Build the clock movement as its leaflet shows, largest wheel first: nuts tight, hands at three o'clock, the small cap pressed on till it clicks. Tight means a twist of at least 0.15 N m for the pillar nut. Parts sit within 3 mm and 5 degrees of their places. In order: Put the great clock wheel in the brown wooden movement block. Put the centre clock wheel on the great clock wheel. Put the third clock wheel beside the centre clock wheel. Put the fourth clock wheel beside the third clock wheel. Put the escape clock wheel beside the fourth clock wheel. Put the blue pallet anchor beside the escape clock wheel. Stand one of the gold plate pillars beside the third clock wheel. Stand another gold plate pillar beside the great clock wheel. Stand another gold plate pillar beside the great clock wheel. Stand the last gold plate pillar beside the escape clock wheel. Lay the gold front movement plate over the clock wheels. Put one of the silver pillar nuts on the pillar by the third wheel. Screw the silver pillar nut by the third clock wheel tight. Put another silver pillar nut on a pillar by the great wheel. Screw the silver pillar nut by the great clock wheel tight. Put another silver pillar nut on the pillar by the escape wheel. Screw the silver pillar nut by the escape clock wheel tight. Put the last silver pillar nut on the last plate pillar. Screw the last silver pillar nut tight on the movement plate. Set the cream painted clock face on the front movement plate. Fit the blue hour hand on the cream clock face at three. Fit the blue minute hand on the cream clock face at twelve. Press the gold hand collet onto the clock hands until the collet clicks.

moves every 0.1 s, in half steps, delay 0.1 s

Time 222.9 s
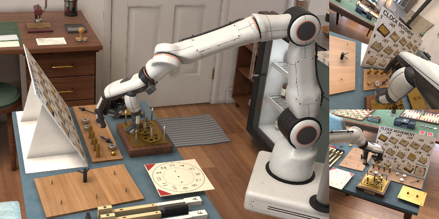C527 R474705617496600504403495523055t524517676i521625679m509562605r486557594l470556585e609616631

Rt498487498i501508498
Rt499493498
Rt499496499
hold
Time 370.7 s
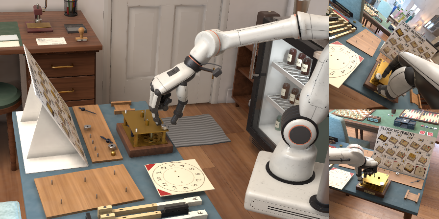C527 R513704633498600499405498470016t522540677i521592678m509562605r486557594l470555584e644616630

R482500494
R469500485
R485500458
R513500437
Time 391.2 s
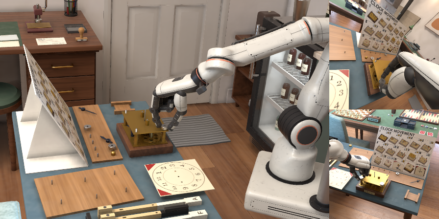C527 R512705627491600503407491536007t517547675i523586678m509564589r486560579l469559572e649618639

R502504501500516498500t513523493i503477492
R502504501500544498500i503476491
R502504501500552500500
R500504502502530500500
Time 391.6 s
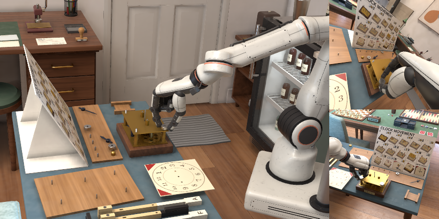C527 R512705627492600503413491548007t517547675i523586678m509564589r486560579l469559572e645617639

R502504501501510498500t514524492
hold
hold
Rt507513496i502487496
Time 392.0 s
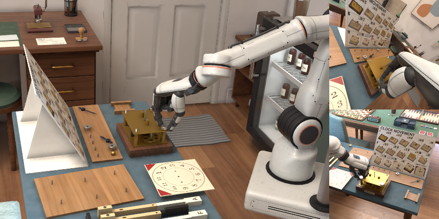C527 R513705628493600505420491559007t520547675i522586678m509564589r486560579l469559572e642616639

Rt499501500i500499500
Rt498499500i500501500
Rt499498500i500502500
Rt501498500i500502500
Rt501497500i500502500
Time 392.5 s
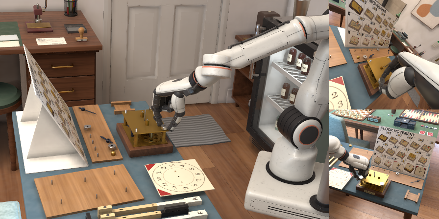C527 R513705627493600505420491559010t517545676i522588678m509564589r486560579l469559572e642616639

Rt502494500i500506500m500500503r500498503l500499502
Rt502495501i499506500m500498509r500497509l501497508
Rt502497501i499507500m500499506r500499507l501498505
Rt502499501m499498509r500499504l502497505
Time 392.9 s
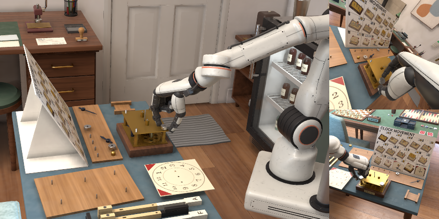C527 R513706627493600505420491559015t519541676i522591678m509564591r486559581l468558573e642616639

Ri500504500m499501505r500500503l501498504
Ri500503501m499502505l501498504
Rm500500503r500500503
Ri499500501m500500503r500500503l501500502
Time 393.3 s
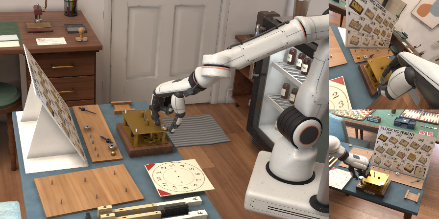C527 R513706627493600505420491559020t521539677i522597678m509563601r486558589l470554581e641616639

Rr500500503l500501502
Ri499499501m500500502r500500503
R500498500m500499502l500501501
hold
R498498500i500499499
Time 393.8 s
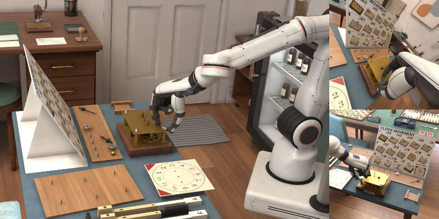C527 R513705627493600505420491559019t521539677i521596679m509562604r486558593l470555584e641616639

Ri500498499
hold
hold
Rt500505500i500495500
hold
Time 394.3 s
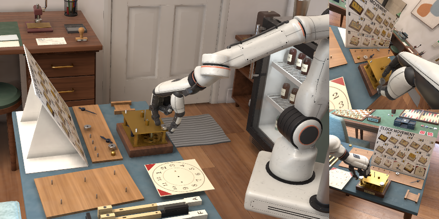C527 R512705627493600505420491559018t521539677i521594678m509562605r486558593l470555584e641616639

Rt500505500i500494500
Rt500505500i500494500
Rt500505500i500494500
Rt500502499i500497499
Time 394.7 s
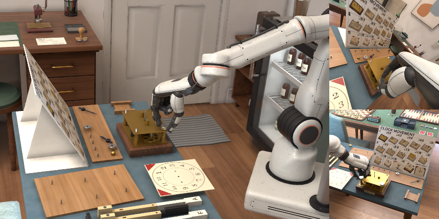C527 R512705627493600505420491559010t521544677i522589679m509562605r486558593l470555584e641616639

Rt501508497i502491497m500500498r500500498l500500498
Rt501514495i502486495m500500495r500500496l501501496
R502500501500518500500t502516495i503484494
R502500501500552500500t501516496i502484495m500500495r500500496l501501496
R500500500500570500500m500500496r500500496l501501497
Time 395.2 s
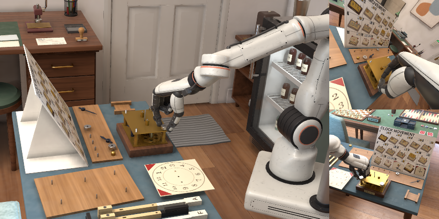C527 R512705627493600505423491563007t522546676i522587678m509562601r486558590l470556581e640616639

R500500498500548500500m500500496r500500496l501501497
Rt504515496m500500496r499501496l500501497
Rt506515496m500500496r499501496l500501497
Rt507514496m500500496r500501496l500501497
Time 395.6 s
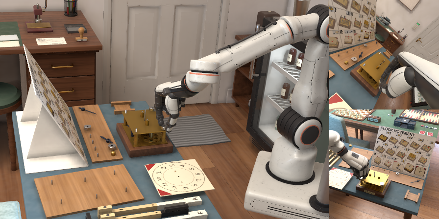C527 R512705627495600507448491585006t518547676i522586678m509562596r486558585l470557577e629614635

R502500501500508498500t507518495i503482494m500500496r500501496l500501497
R500502502500536498500t507520494i503480493m500501496
R500502500500558500500t507521494i503479493r499502498l500501498
R500504498502542500500t508521493m500502498
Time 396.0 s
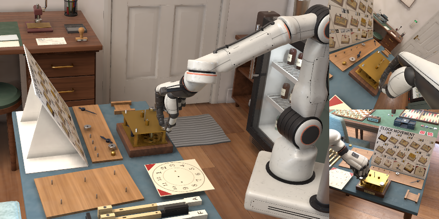C527 R512705627496600507453492588006t518547676i522586678m509562592r486559581l469559574e625614634

Rt511521494r499502499
hold
hold
R502504501500532498500t513523493i503478492
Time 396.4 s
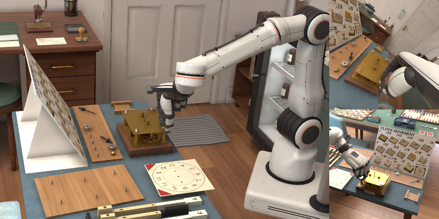C527 R512705627497600509474491596007t515547676i522586678m509564589r485561580l469559572e618615631

R502504500498556499500t514524492i504477492
R500504498500540500500
R496504499500516500500
Rt508523493i503475491
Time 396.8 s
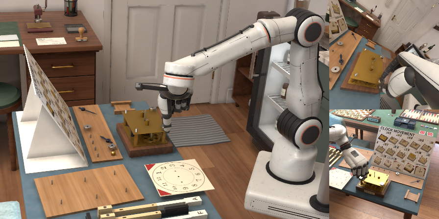C527 R513706627499600509500491600006t516548675i523586678m509564589r485561580l469559572e610616627

hold
R496504501498504499500
R496504501498528499500
R496504499498550500500
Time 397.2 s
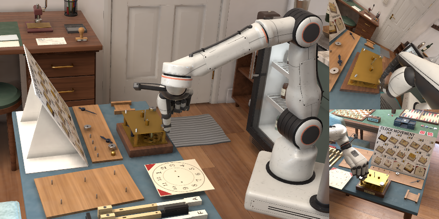C527 R513706627500600509502491600005t514549675i523586678m509564589r485561580l469559572e609616627

R494504500500540500500
Rt513522493
hold
Rt516522493
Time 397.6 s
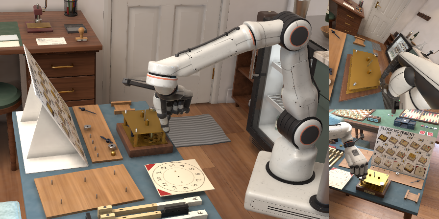C527 R512706627502600509527490596004t510549675i523586678m509564589r485561580l469559572e600618624

Rt512517496i502482494
Rt504506499i501494498
Rt500499500i500501500l500500501
Rt500499500i500501500l500500501
Rt501498500i500501500l501500500
Rt501497500i500501500l501500500
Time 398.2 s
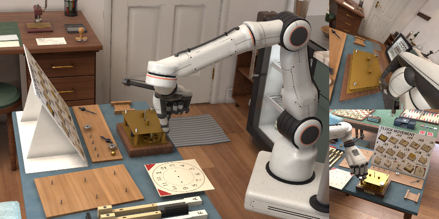C527 R512706627502600509527491596007t509548675i523588678m509564589r485561580l468559573e600619624

Rt503493500i500505500m500499502r500499502l501499501
Rt506492501i499507500m500501505r500500505l500499502
Rt508494501i499509500m500499507r501497508l501498504
Rt507497502i498508501m499498511r500499504l501497508
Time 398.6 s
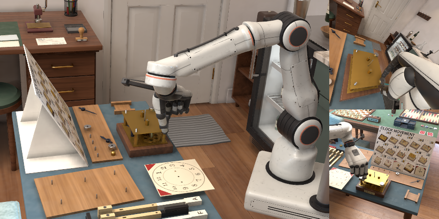C527 R512706627502600509527491596014t513542675i523590677m509564591r485560582l469559574e600619624

Rt505499501i498507501r501496506l501499505
Rm499501505r500498505l500500505
Rt502500500i500497500m500500503l501500502
R502498501i500495500m500500503r500500503l500500502
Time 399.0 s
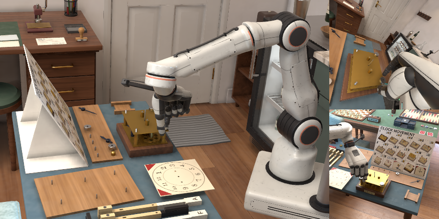C527 R512706627502600509527491596021t520539677i521600678m509562602r486556590l469557581e600619624

Rr500501502l501500502
Ri500497500m500500502r500501502l500500502
hold
Rt500501500i500497500l501499501
R500496502t500503499i500496499
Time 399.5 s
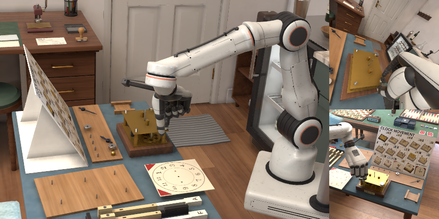C527 R512706627502600509527491596019t521539677i521595678m509562605r486557594l469556584e600619624

R500494502t501508498i501490498m500500498r500500497l501500498
R503494503500472500500t501513497i502486496m500500495r500500496l501500496
R503494503498432500500t501512498r500500496
R500492502499410502500t499495502i500501500m500500499r500500499l501500500
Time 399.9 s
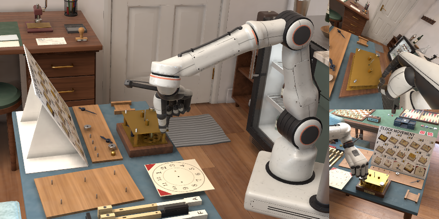C527 R513706627502600509512491599010t522546675i521592678m509562601r486557591l470556582e603618625

R494490501499404502500t498494501i500500501m500500503r500500503l500500503
R494490500499402502500t499493502i500502501
R494490500499404504500t500497500m500500503
R502494501499412502500m499500503r500500501l500500501
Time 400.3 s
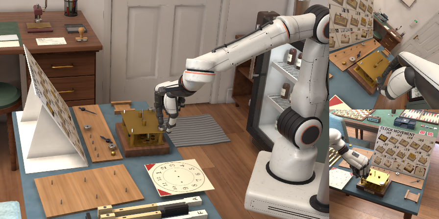C527 R512705627497600507445492583016t521539677i522593679m509562603r486557593l470556584e626614634

R507496502499420502500t501501500
R505498503499426502500t500501500
R502496501497442505500
R502494501497458505500
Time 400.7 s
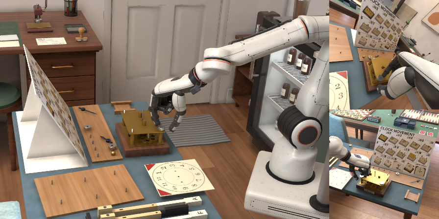C527 R512705627494600504408493539016t521540677i522593679m509561605r486557594l470556584e645617639

R502498501499464502500
R502498501499464502500i500497499
R502498501496466501500
R502498501496466501500i500495499
